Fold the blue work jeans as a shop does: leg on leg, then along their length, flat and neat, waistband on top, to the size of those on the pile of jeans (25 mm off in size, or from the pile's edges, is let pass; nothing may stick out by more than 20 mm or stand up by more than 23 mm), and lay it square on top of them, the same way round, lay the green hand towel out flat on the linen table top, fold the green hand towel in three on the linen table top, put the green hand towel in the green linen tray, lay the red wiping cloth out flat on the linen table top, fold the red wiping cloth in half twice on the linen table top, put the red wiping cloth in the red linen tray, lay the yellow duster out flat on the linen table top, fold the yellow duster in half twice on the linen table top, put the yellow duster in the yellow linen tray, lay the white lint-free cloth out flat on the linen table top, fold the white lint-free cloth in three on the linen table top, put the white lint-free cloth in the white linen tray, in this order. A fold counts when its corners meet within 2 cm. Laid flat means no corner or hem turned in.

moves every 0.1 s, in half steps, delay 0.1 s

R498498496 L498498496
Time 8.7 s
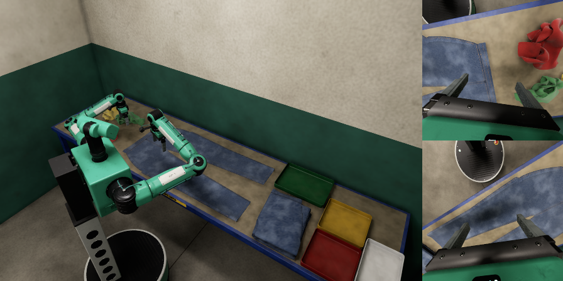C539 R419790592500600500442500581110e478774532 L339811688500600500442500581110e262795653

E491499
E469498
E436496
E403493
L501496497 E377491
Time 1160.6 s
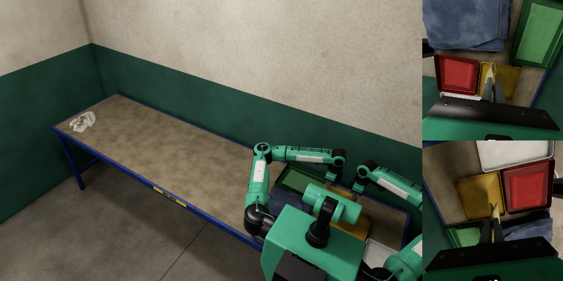C539 R684797492501600500442500419006e734739414 L656796511500600500558500582005e568759536

B503476500
B503481500
B502488500
B501493500
hold
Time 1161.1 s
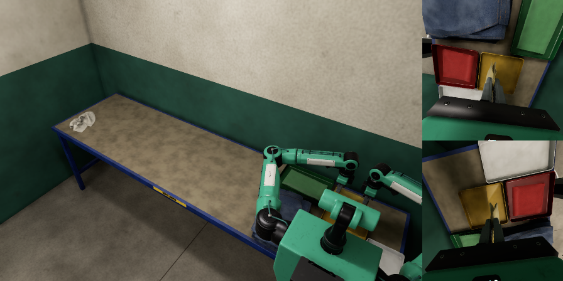C539 R695796486501600500442500419006e745739409 L667796506500600500558500582005e579759531

hold
hold
hold
hold
hold
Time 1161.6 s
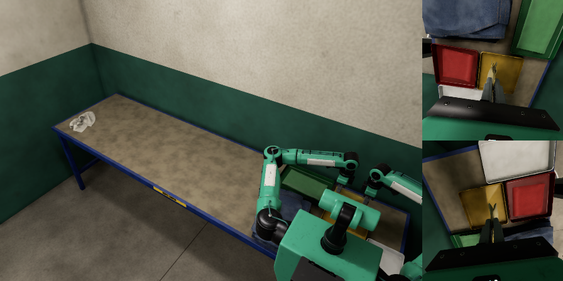C539 R695796486501600500442500419006e745739408 L667796506500600500558500582005e580759531

hold
hold
hold
hold
hold
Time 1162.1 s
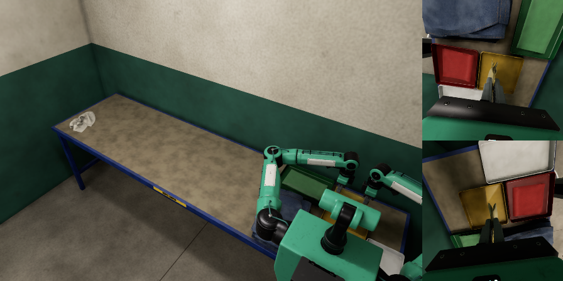C539 R695796486501600500442500419006e745739408 L667796506500600500558500582005e580759531

hold
hold
hold
hold
hold
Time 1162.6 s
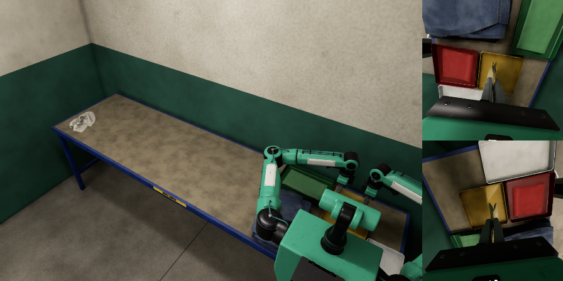C539 R695796486501600500442500419006e745739408 L667796506500600500558500582005e580759531

hold
hold
hold
R495504489 L495504489
R491510480 L491510480
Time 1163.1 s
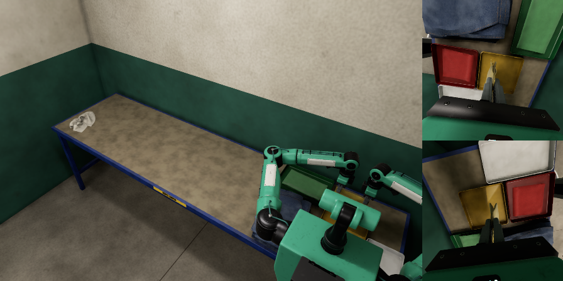C539 R695796486501600500442500419006e745739408 L667796506500600500558500582005e580759531

R486516470 L486516470
R486520466500498500500 L485520464
R485522462 L482522461
R484522463 L482522461498498501500
R485522464 L482522461
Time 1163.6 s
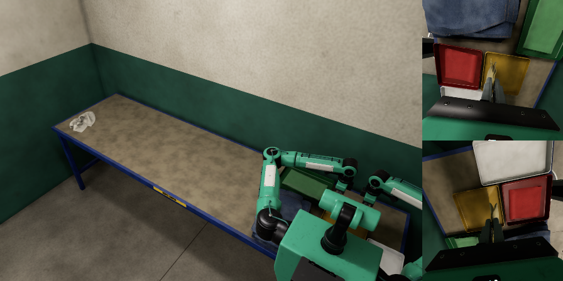C539 R692801479501600500443500418006e748742405 L664801498500600500558500582005e579761531

R485522464500500503500e510508486 L482524461
R484522463 L484524463
R484522463 L484524463
R484526463 L484526463
R485526464 L485526464
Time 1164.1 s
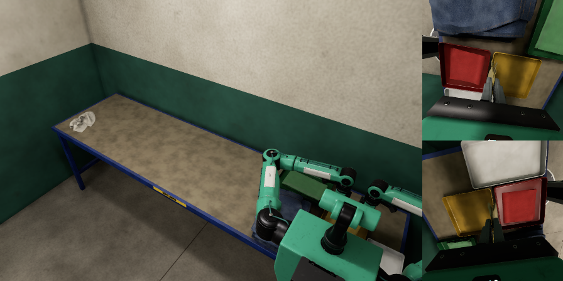C539 R688808470500600500443500418006e750744401 L660808488500600500557500582005e579765531

R486528466 L486526466500500500500
R488530469 L489530471
R495536482 L496536483e504514499
R500538497e502518506 L500540497
R509536513498500501500e500514510 L508534511497500502500e500522500
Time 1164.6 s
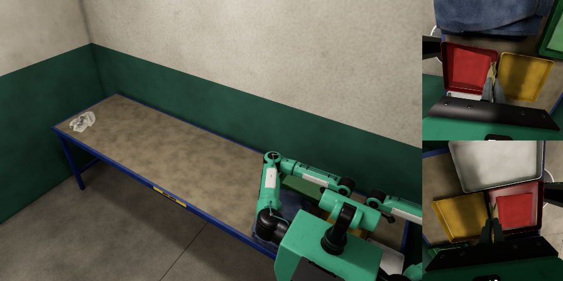C539 R685817462500600500443500418006e752749399 L657817481500600500557500582005e580769531

R513528522497498502500 L513528522495500503500
R518524526492498506500 L518524529492500506500
R522510531490500507500 L523510533490500507500
R522508531490500507500 L522508531490500507500
R522508531490500507500 L522508531490500507500
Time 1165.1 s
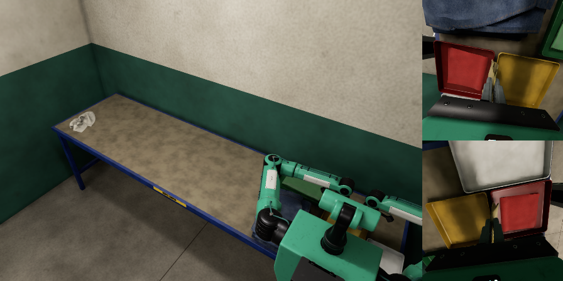C539 R690824468496600494443493418006e752753402 L662824487495600494557508582005e581774531

R522512531490500507500 L522510531490500507500
R519516531490500507500 L522516531492500506500
R519518531492500506500 L518520529492500506500
R518520529493500505500e488514525 L517522527492500506500
R518524526493500505500 L518522526491500504500
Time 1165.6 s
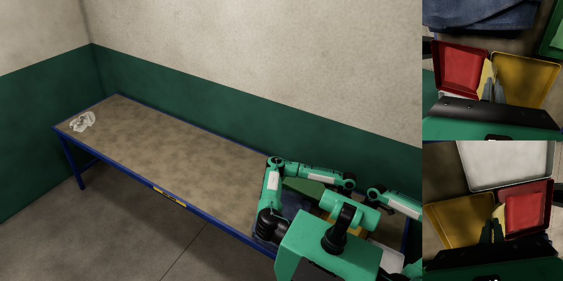C539 R696828477489598485444481419006e750758407 L668828496489598485556518581005e584777529

R520522525493502505500 L517522525493500505500
R515518521493500505500 L514518520495500503500
R510512515 L510512515497500502500
R503506508498500501500
L498500501
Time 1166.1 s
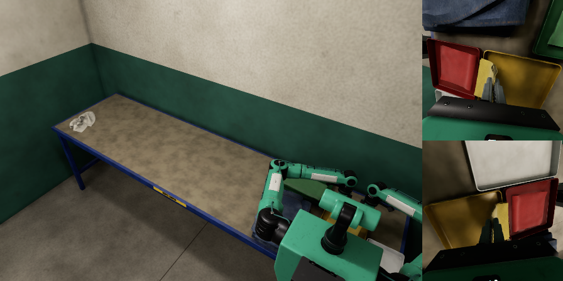C539 R700834483485597479445474420006e748762412 L672834502485597479555526579004e588780528

hold
L499498498
hold
hold
hold
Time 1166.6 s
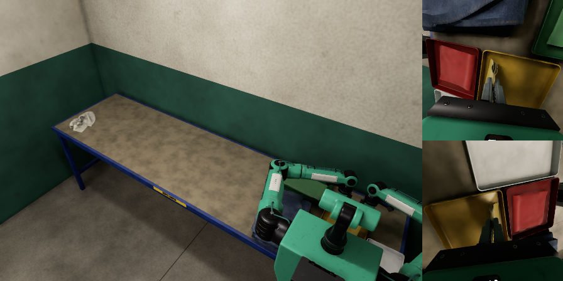C539 R700834484485596479445474421006e747762413 L672834503485597479555526579004e589780528

hold
hold
R501504502 L502504503498500501500
R506510508498500501500 L506510508497500502500
R509516513495500503500 L508516511495500503500
R510518515494500502500 L510518515495500503500
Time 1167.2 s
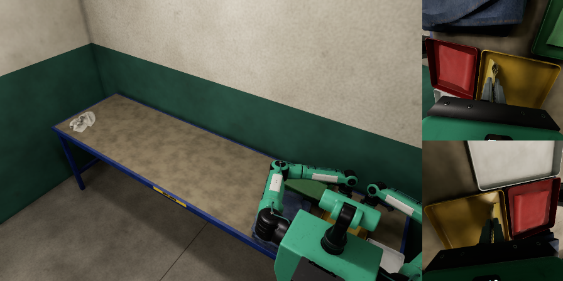C539 R701836485484596478445473421006e747763413 L673835504484596478555528579004e589781527

R512518516494500502500 L512520516495500503500
R509518516495500503500 L512520516495500503500e519506492
R510520515495500503500 L510520515495500503500
R513518515495500503500 L510518515495500503500
R512518516495500503500e483514524 L512518516495500503500
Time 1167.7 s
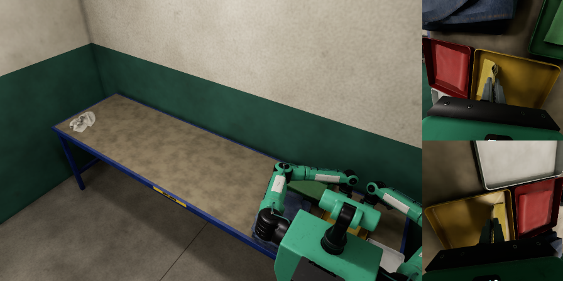C539 R705841490481594472446466423005e744768418 L677841509480594473554534577004e594783526

R510520518497500502500e483514524 L510518518497500502500
R510520518497500502500e482518523 L509520516497500502500e522508487
R510520515497500502500e482520523 L509518516495500503500
R510520515497500502500 L510520515
R509524513497500502500 L509526513497500502500
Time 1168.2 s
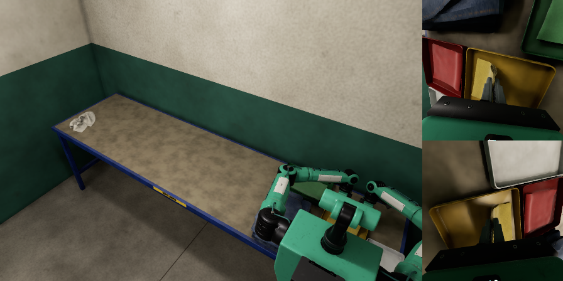C539 R708847495478592468448462424005e740771423 L680847514478592469552539576004e599785523

R510522515497500502500 L510522515497500502500
R509522516 L510522515497500502500
R510522515498500501500 L509522516
R510520515497500502500 L509520513497500502500
R509522513497500502500 L509522513497500502500
